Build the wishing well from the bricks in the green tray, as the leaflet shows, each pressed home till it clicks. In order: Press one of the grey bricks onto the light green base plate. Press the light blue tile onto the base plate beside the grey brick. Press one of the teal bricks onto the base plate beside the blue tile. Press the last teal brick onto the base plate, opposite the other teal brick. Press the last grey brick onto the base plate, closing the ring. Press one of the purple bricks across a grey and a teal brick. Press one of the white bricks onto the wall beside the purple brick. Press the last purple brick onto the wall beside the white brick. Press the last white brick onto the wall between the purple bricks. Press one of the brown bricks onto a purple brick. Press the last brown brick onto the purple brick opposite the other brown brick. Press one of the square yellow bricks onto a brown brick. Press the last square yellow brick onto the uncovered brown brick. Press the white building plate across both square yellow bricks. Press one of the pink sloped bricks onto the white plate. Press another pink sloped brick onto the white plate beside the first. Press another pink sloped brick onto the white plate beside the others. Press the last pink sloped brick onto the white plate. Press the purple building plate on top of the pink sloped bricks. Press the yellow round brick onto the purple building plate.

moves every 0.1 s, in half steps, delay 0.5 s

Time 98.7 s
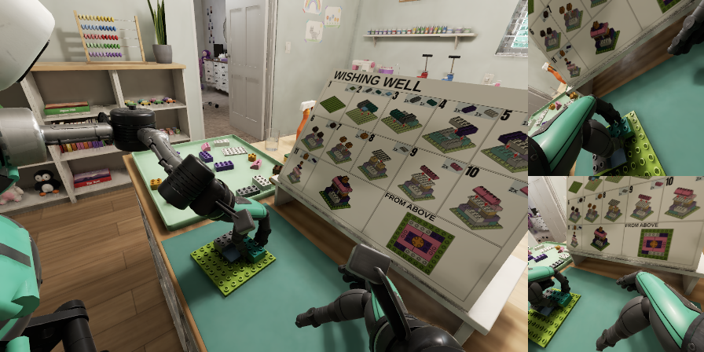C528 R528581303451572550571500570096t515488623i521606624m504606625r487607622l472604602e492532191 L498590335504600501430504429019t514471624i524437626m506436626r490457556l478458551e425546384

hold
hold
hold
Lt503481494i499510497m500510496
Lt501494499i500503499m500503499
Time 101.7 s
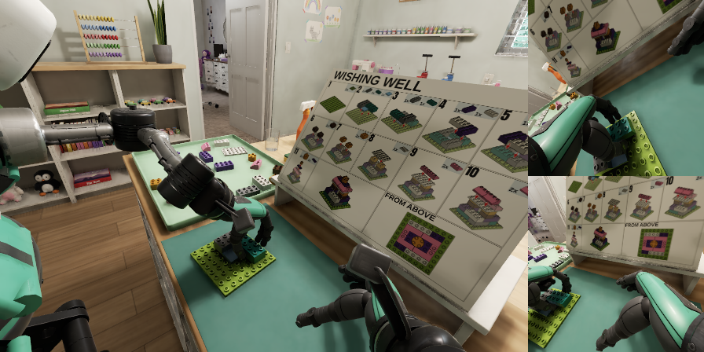C528 R529581303451572550571500570096t515488623i521606624m504606625r487607622l472604602e492532191 L498590335504600501430504429038t515479624i523426625m506426625r490460566l479461559e425546384

Lt500496500i500505500m500505500
Lt500501500i500505500m501500500
Lt500496499i500502500m500502499
Lt501488497i499504498m500506497r500499498l500500498
Lt501480495i499507498m499509497r500500497
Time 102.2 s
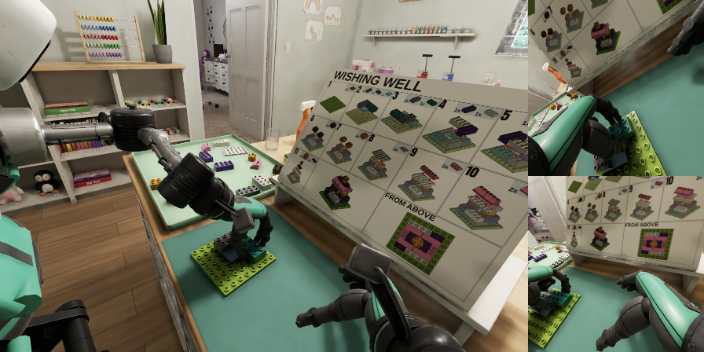C528 R529581303451572550571500570096t515488623i521606624m504606625r487607622l472604602e492532191 L498590335504600501430504429029t515476625i523431625m506431626r490460566l479461559e425546384

Lt502480494i499509497m499510496l500500497
Lr500500497
Lt502481495i499510498r500500497l501499498
Lm500510497l501499498
Lr500500497l500499498
hold
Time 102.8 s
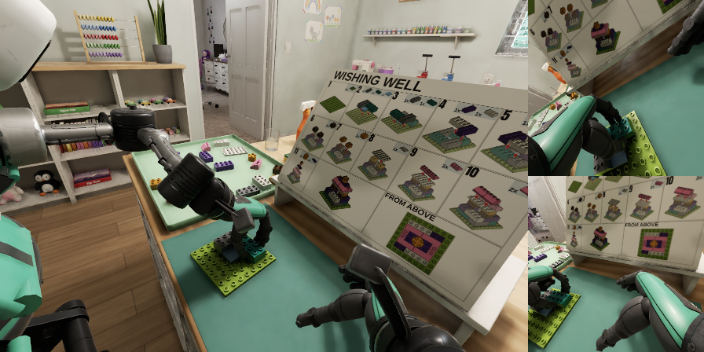C528 R529581303451572550571500570096t515488623i521606624m504606625r487607622l472604602e492532191 L498590335504600501430504429026t515474624i523432625m506432625r490460563l479460557e425546384

Lr500499497l500500498
hold
Lr500499498l500499498
hold
hold
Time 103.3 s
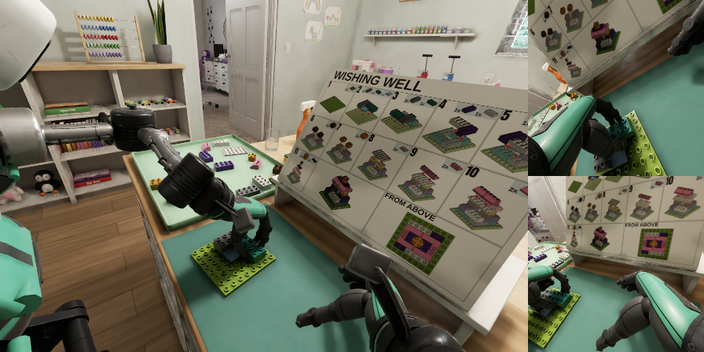C528 R529581303451572549571500570096t515488623i521606624m504606625r487607622l472604602e492532191 L498590335504600501430504429026t515474624i523433626m506432625r490460560l479459554e425546384

L500502500t503472491i498514496m500514495r499499499
L500504500t503470489i498515495m499515494l500500499
L500508500t503469489i498516495m499516494r500499499
Lr500499499
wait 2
L499506498
L497504500
L498504501
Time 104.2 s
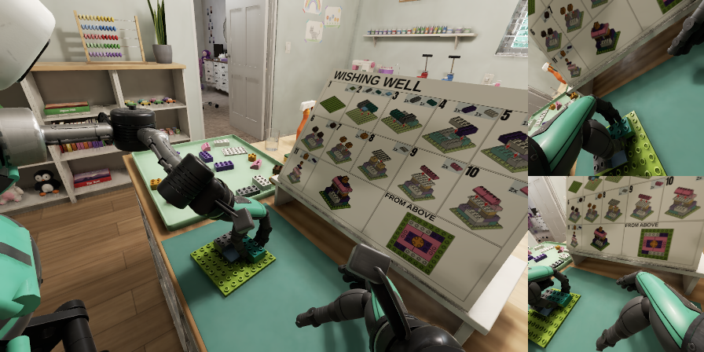C528 R528581303451572550571500570096t515488623i521606624m504606625r487607622l472604602e492532191 L498590335504600501430504429026t515474624i523433625m506433625r490458556l478458551e425546384

L498502501
L501500502
L501502502
L500500500
L502500499
L502502499
L502504499
L500506500t504468488
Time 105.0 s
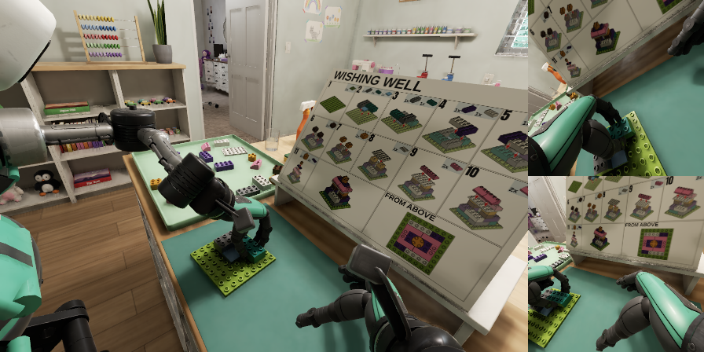C528 R529581303451572550571500570096t515488623i521606624m504606625r487607622l472604602e492532191 L498590335504600501430504429026t515474624i523434625m506433625r490457556l478458551e425546384

L502506499
hold
L500504497
L499502496
hold
L498502497
L498500497
L499502498
L499504498
